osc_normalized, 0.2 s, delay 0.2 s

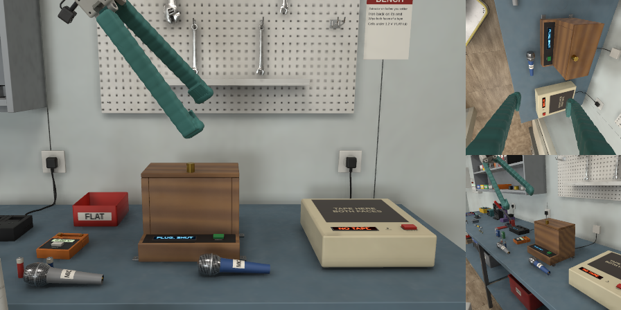R 566 236 402, 61 -24 -76, 71 58 39, 130. Camera -23 -449 471, 70 69 -18, 70 -71 0

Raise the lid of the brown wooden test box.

[0.088, 0.130, -0.084, 0.267, 0.076, -0.210, 0.24]
